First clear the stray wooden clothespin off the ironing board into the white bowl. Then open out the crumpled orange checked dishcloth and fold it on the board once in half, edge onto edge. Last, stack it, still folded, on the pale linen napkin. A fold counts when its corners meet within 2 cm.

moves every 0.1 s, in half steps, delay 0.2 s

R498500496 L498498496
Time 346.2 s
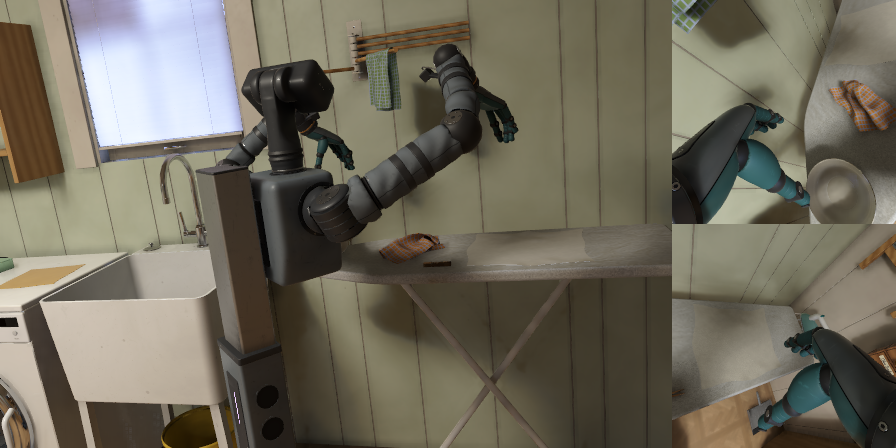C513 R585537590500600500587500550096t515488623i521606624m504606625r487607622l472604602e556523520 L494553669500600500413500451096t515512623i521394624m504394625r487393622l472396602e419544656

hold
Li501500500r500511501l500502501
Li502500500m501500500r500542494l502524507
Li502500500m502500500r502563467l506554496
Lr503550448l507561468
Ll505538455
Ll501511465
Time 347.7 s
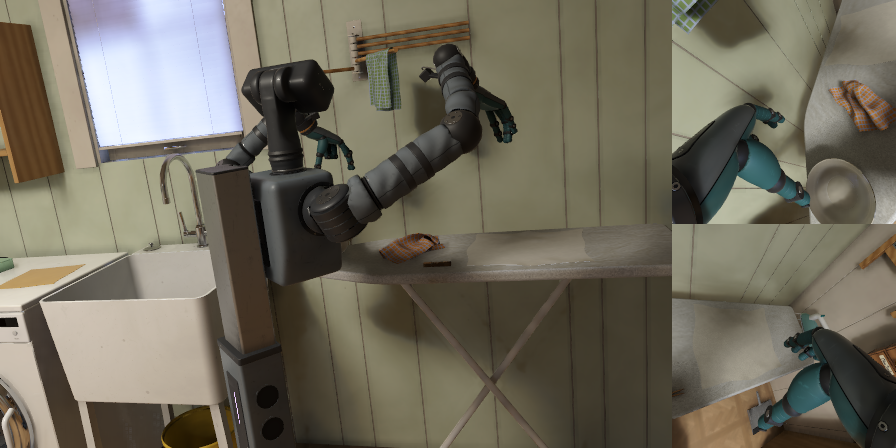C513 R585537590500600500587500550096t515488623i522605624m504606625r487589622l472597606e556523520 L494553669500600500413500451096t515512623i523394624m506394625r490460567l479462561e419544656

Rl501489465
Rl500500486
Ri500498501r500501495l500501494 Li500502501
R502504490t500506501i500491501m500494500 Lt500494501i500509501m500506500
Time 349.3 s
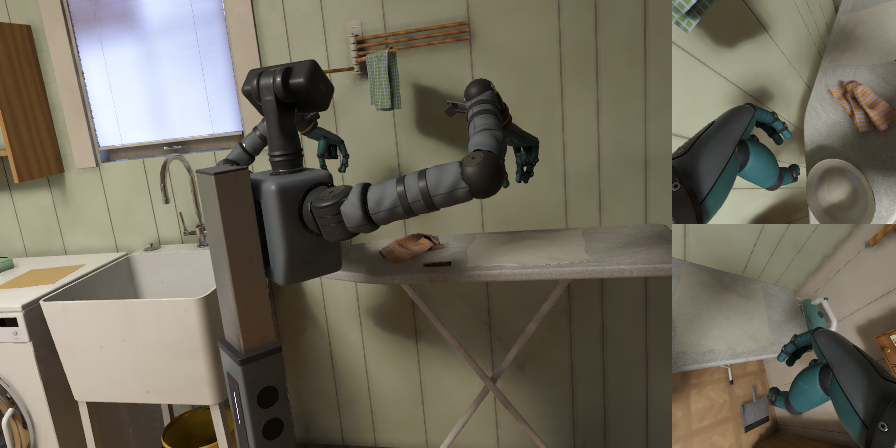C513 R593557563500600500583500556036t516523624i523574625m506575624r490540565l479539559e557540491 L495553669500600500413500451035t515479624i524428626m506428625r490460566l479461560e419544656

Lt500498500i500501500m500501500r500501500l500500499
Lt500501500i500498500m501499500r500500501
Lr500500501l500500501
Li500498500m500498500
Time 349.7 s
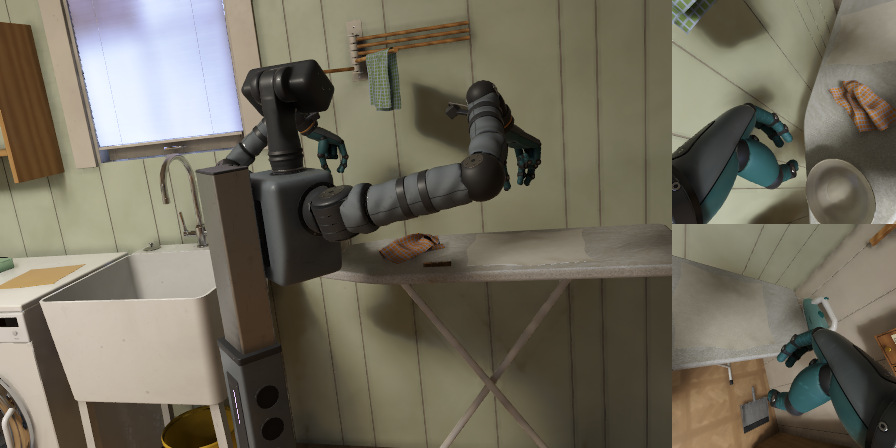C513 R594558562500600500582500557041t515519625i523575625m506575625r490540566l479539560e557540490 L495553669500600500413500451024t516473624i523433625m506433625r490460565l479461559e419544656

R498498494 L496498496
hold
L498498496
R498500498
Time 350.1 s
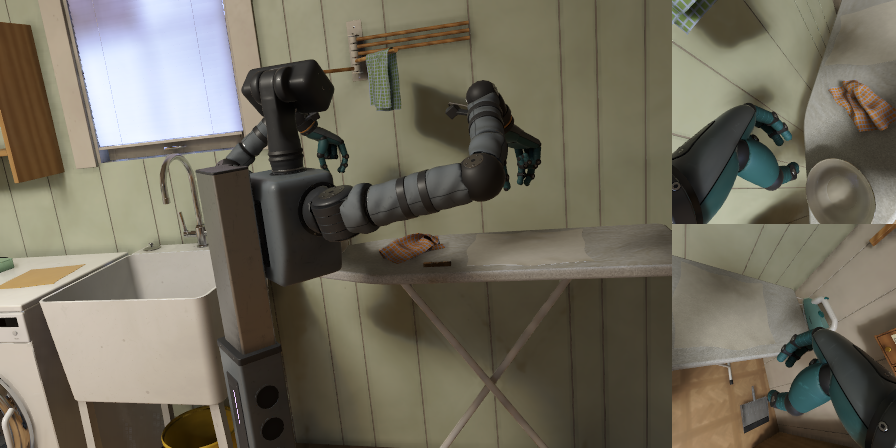C513 R593558562500600500582500557041t515519625i523575625m506575625r490540566l479539560e557540490 L494553669500600500413500451032t515476624i524430625m506430625r490460566l479461560e419544656

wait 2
L498500498
L498504498498498498500
L498508500494494498500
L498512502490492498500
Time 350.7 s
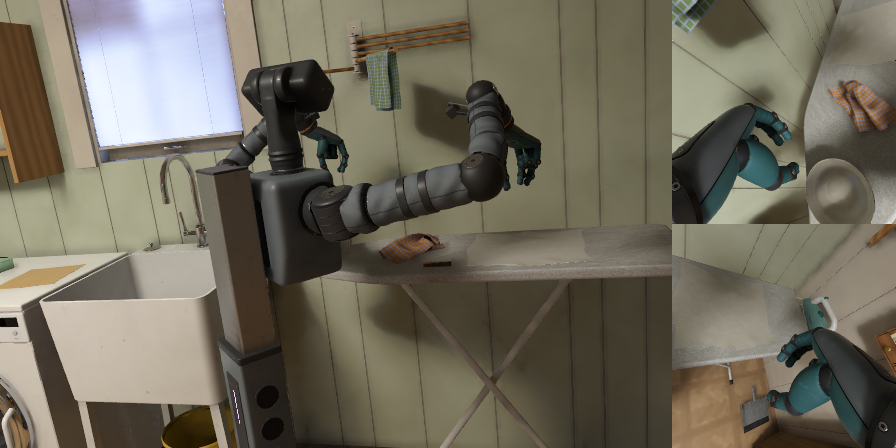C513 R593558562500600500582500557041t515519625i523575625m506575625r490540566l479539560e557540490 L494553669500600500413500451032t515476624i524430625m506429625r490460566l479461560e419544656

L498518502486490497500
L500524502484490495500
L502528502482488495500
L506532502478486495500
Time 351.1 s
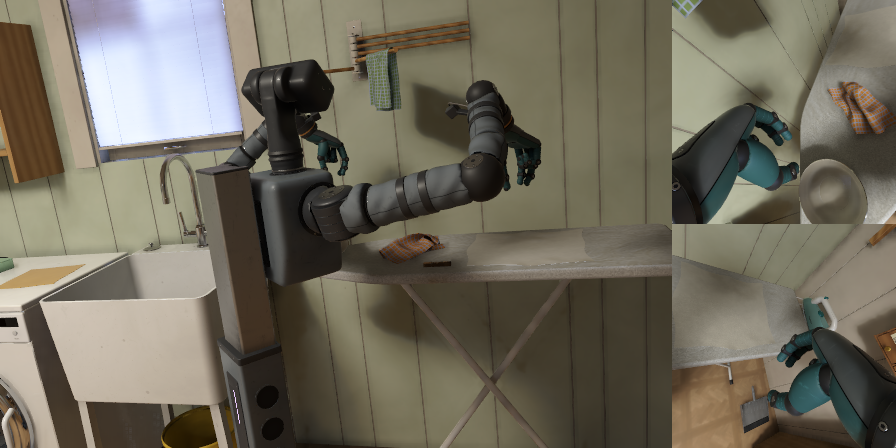C513 R593558562500600500582500557041t515519625i523575625m506575625r490540566l479539560e557540490 L494556669502600493416498446032t515476624i524430625m506429625r490460566l479461560e419547657

L510534498476486495500e506528506
L516538493474486495500e510534506
L522540489472486495500e514538505
L527544485468486497500e522538507
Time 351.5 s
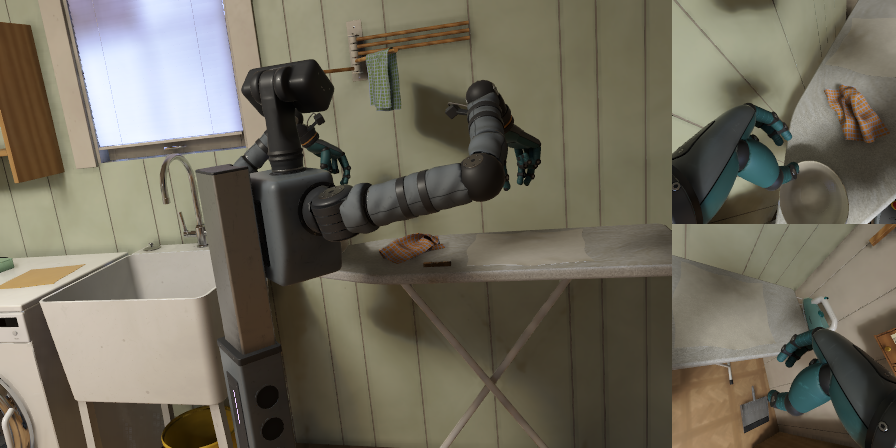C513 R593558562500600500582500557041t515519625i523575625m506575625r490540566l479539560e557540490 L496563669508597476422491438032t515477624i524430625m506429625r490460566l479461560e420554657

L533544479468486497500e528540507
L541544470468488499500e534542507
L549544462468490501500e540540507
L554540454468492503500
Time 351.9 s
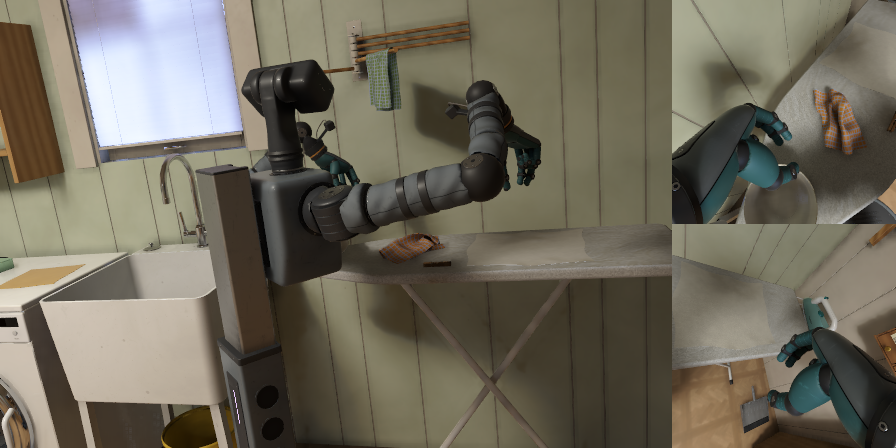C513 R593558562500600500582500557041t515519625i523575625m506575625r490540566l479539560e557541490 L503572665514588455428478434032t515477624i524430625m506429625r490460566l479461560e425563659

L560538444470496505500
L566532436472498507500e568530506
L567528427474500511500e572520505
L565524420480500513500e576512503
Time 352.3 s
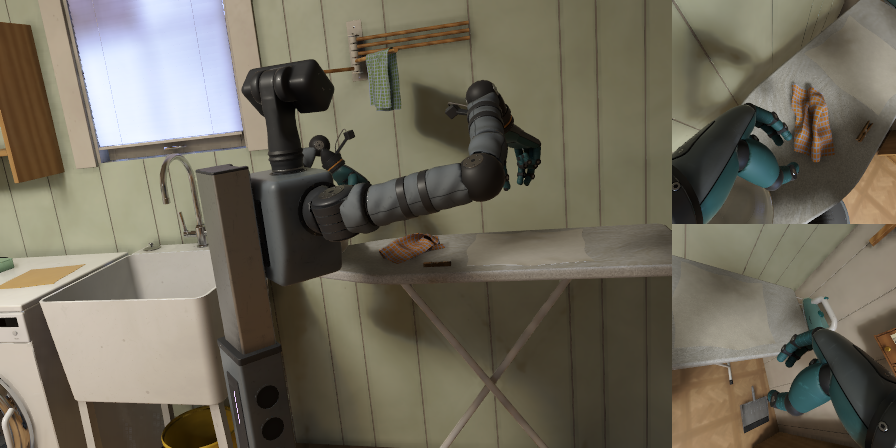C513 R593558562500600500582500557041t515519625i523575625m506575625r490540566l479539560e557540490 L516581655515575436433460438032t515477624i524430625m506429625r490460566l479461560e436572660

L565520414485502515500e582508499
L561516410489504516500e584500495
L555514408495504516500e584490493
L547514406501504518500e584482489
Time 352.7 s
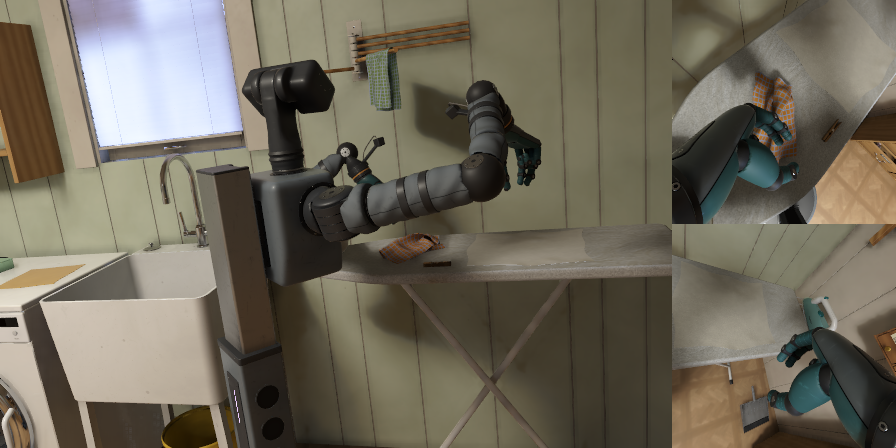C513 R593558562500600500582500557041t515519625i523575625m506575625r490540566l479539560e557541490 L531586637508564424437444446032t515477624i524430625m506429625r490460566l479461560e452575661

L541514410507504518500e584472485
L533514417513502518500e579466481
L525516423519500517500e573458479
L520518433523498515500e569452475
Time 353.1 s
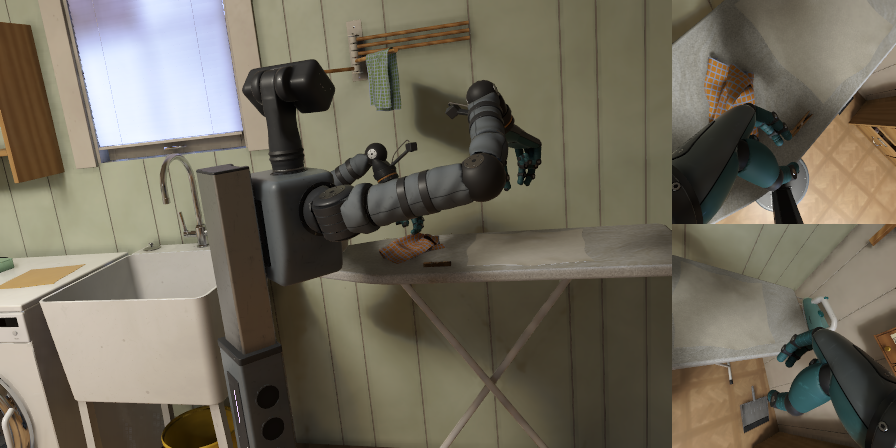C513 R594558561500600500582500557041t515519625i523575625m506575625r490540566l479539560e557540490 L542590617496564424444435448032t515477624i524430625m506429625r490460566l479461560e471570659

L516518445526496511500e563448472
L512520458528496509500e555448470
L509520470532494509500e553448466
L507518484534492505500e547448462
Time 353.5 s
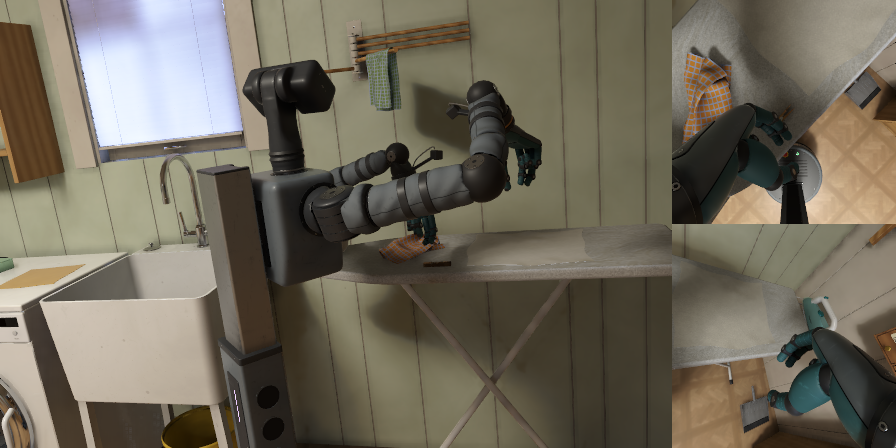C513 R594558561500600500582500557041t515519625i523575625m506575625r490540566l479539560e557541490 L547594602488575435453438437032t515477624i524430625m506429625r490460566l479461560e486560653

L506514494534492501500e537448465
L506512502534490499500e531450465
L506508510534490497500e527450463
L507506518532490497500e523454463
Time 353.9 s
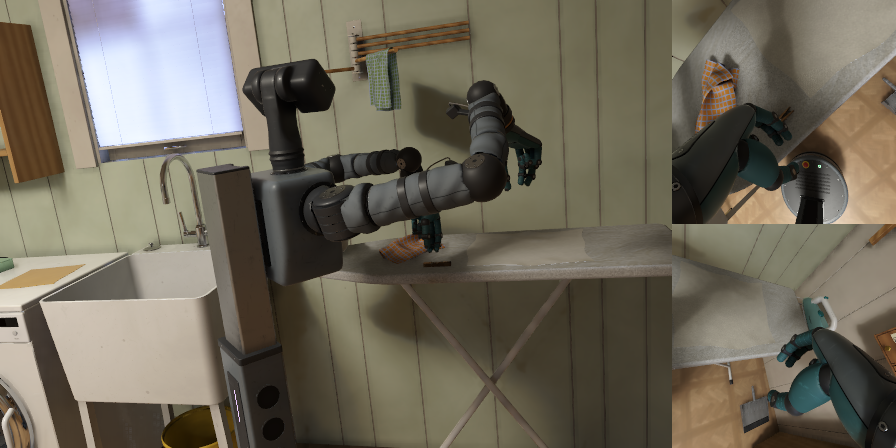C513 R594558561500600500582500557041t515519625i523575625m506575625r490540566l479539560e557540490 L549599598487589456459455421032t515477624i524430625m506429625r490460566l479461560e496548646

L507502522530490495500e517460467
L505498522528490493500e515468469
L505496522524492493500e511472474
L505494522520492493500e507472476
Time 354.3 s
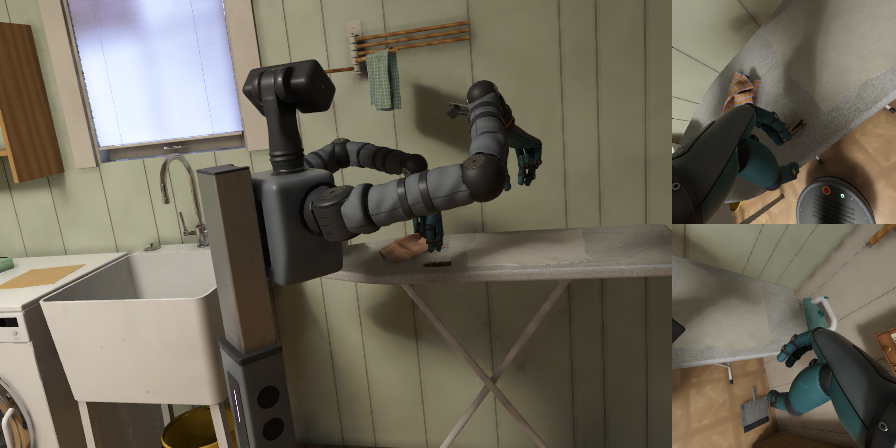C513 R594558561500600500582500557041t515519625i523575625m506575625r490540566l479539560e557540490 L552601603492597479465477409032t515477624i524430625m506429625r490460566l479461560e500537638

L503494520518494493500e507480478
L501494516516496495500e505486484
L500494512510496496500e506492488
L500496508506496498500e504496492
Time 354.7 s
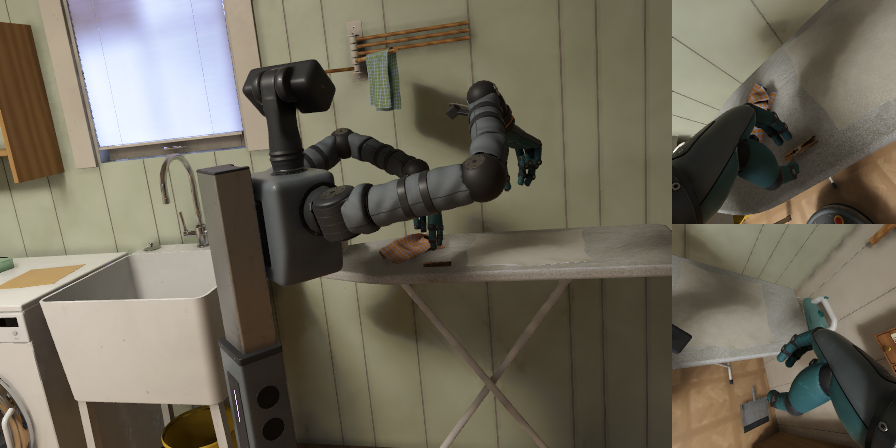C513 R594558561500600500582500557041t515519625i523575625m506575625r490540566l479539560e557541490 L554600608498600495470494405032t515477624i524430625m506429625r490460566l479461560e502531633

L498498504
hold
hold
hold
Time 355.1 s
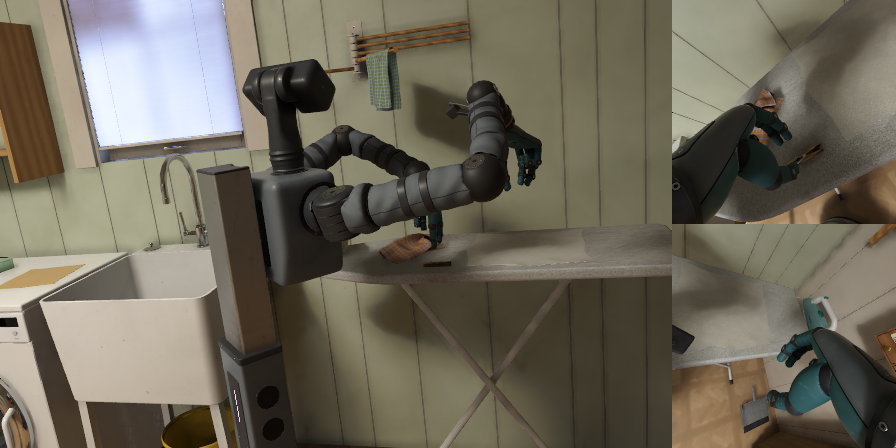C513 R594558561500600500582500557041t515519625i523575625m506575625r490540566l479539560e557540490 L554599610500600500472500404032t515477624i524430625m506429625r490460566l479461560e503530631

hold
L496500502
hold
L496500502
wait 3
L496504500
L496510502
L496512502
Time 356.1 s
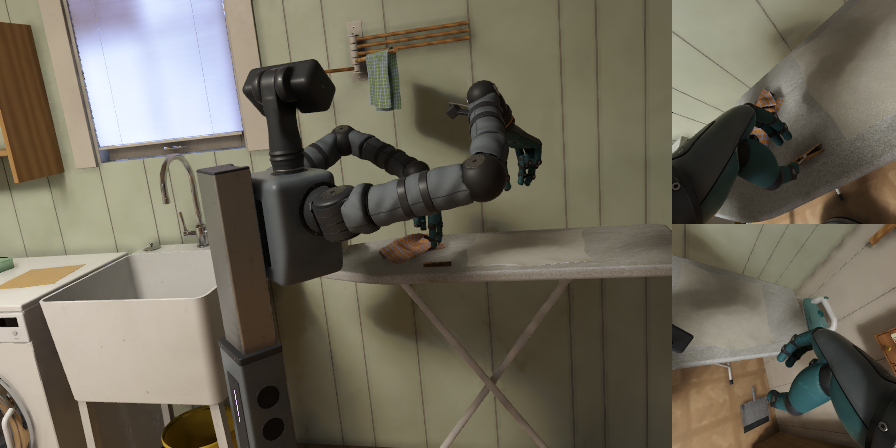C513 R594558561500600500582500557041t515519625i523575625m506575625r490540566l479539560e557540490 L554599610500600500472500404032t515477624i524430625m506429625r490460566l479461560e502530631

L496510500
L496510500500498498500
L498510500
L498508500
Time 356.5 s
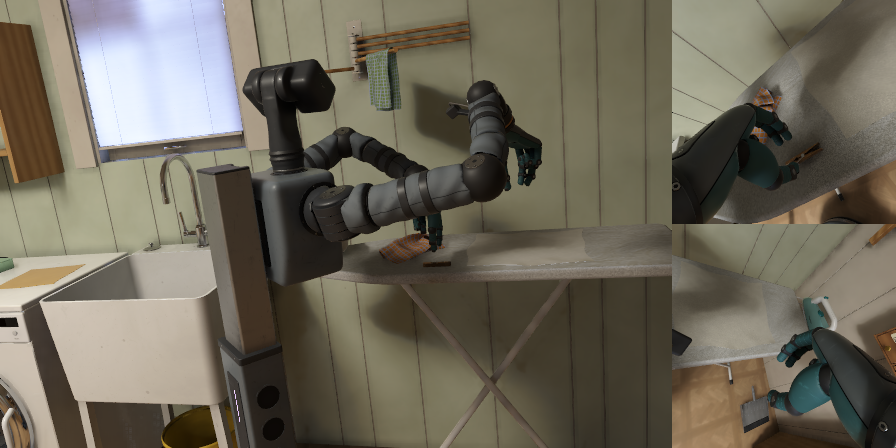C513 R594558561500600500582500557041t515519625i523575625m506575625r490540566l479539560e557540490 L554602610500600500473500404032t515477624i524430625m506429625r490460566l479461560e503531632

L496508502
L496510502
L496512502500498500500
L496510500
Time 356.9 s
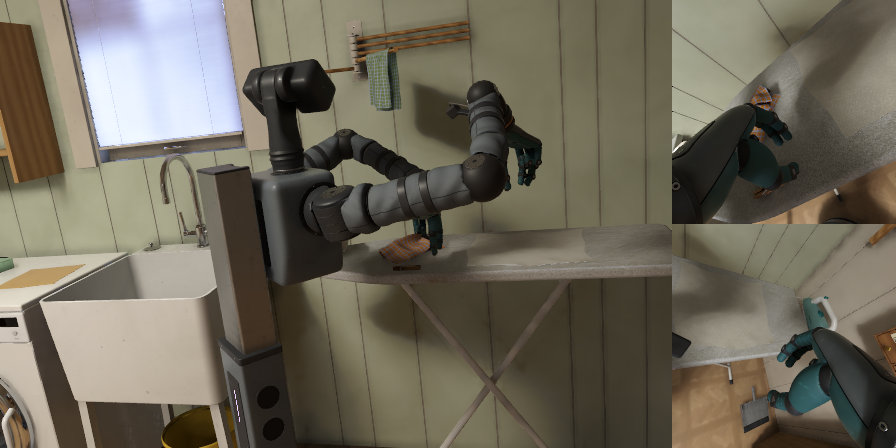C513 R594558561500600500582500557041t515519625i523575625m506575625r490540566l479539560e557540490 L554604611500600500473500404032t515477624i524430625m506429625r490460566l479461560e503532632

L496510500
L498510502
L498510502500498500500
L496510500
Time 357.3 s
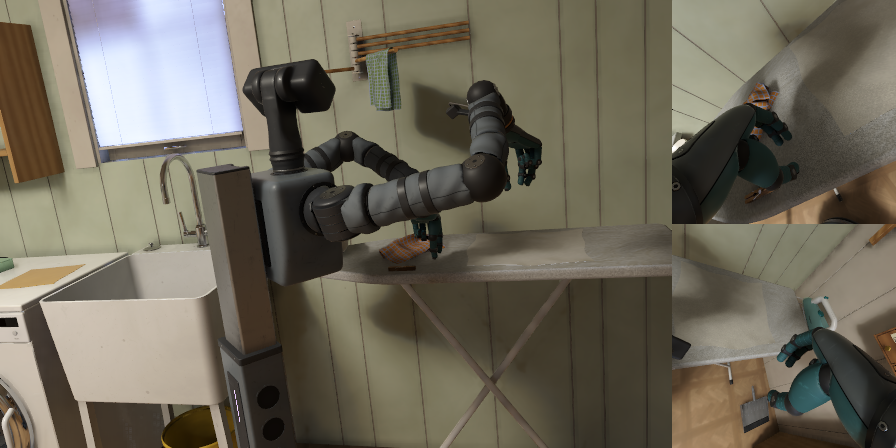C513 R594558561500600500582500557041t515519625i523575625m506575625r490540566l479539560e557540490 L554607611500600500474500403032t515477624i524430625m506429625r490460566l479461560e504534632

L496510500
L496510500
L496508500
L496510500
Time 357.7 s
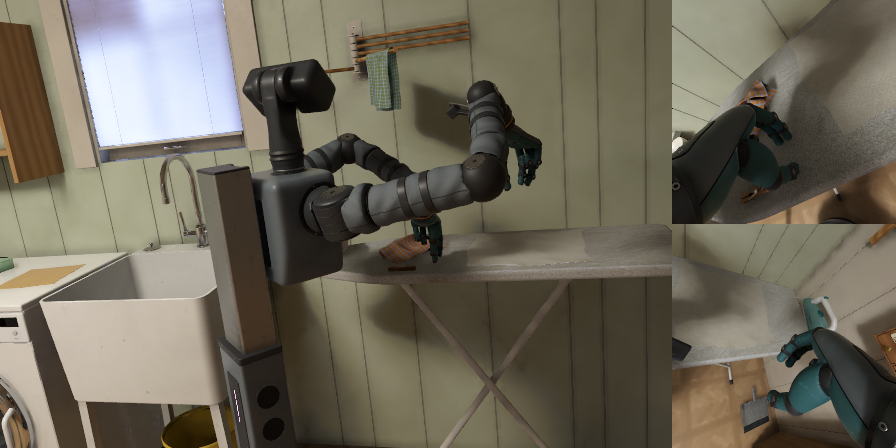C513 R594558561500600500582500557041t515519625i523575625m506575625r490540566l479539560e557540490 L554609611500600500475500403032t515477624i524430625m506429625r490460566l479461560e505535631

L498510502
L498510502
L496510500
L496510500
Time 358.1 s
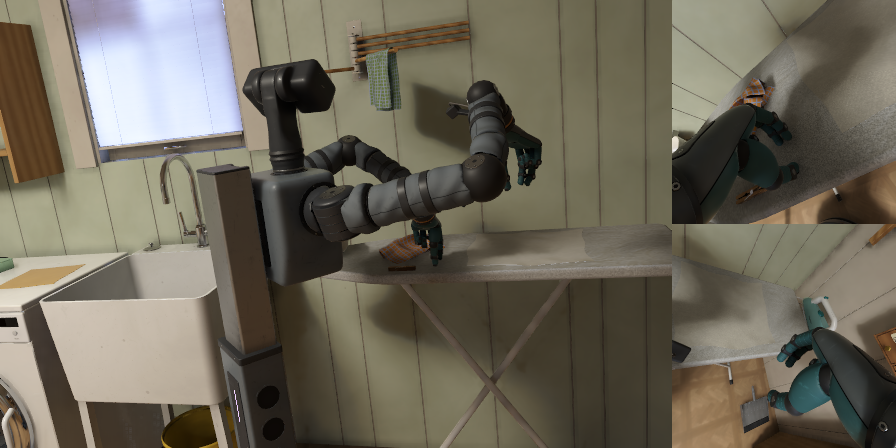C513 R594558561500600500582500557041t515519625i523575625m506575625r490540566l479539560e557540490 L554612611500600500475500403032t515477624i524430625m506429625r490460566l479461560e505537631

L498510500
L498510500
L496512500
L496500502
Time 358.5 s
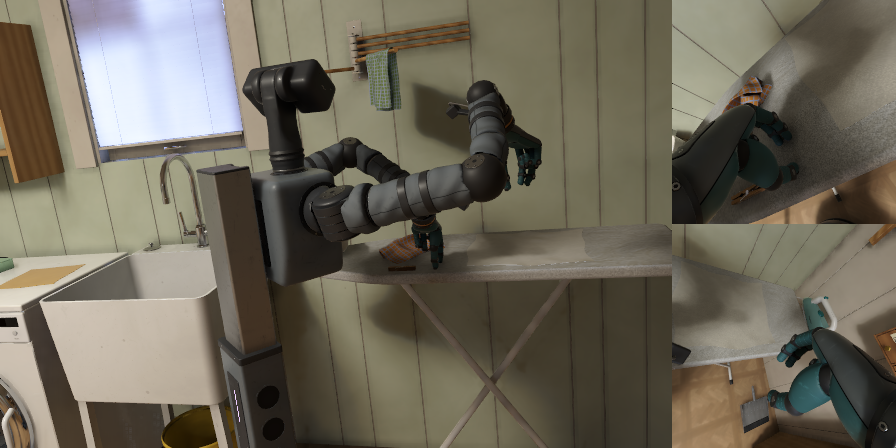C513 R593558561500600500582500557041t515519625i523575625m506575625r490540566l479539560e557540490 L554613611500600500475500403032t514477624i524430625m506429625r490460566l479461560e506538631

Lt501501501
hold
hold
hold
